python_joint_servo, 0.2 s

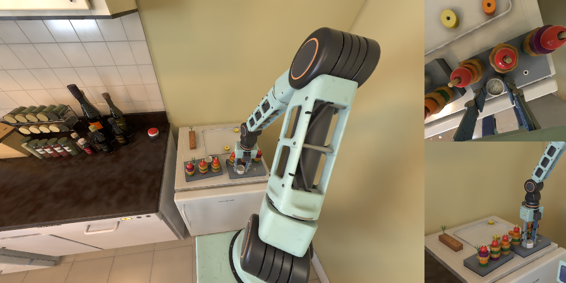R joints 28 34 19 123 -24 27 17, 420 -84 56, 0 0 -100, -14 -99 0, 46. Torso joints 430. Base. Camera 0 126 718, 69 -8 -72, -12 -99 0
arm.servo_j([0.497, 0.594, 0.330, 2.144, -0.416, 0.464, 0.294])
arm.gripper.move(0.046)
torso.move(0.430)
base.move(0.000, 0.000, 0.000)

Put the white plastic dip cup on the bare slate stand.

arm.servo_j([0.495, 0.595, 0.328, 2.144, -0.417, 0.463, 0.296])
arm.gripper.move(0.060)
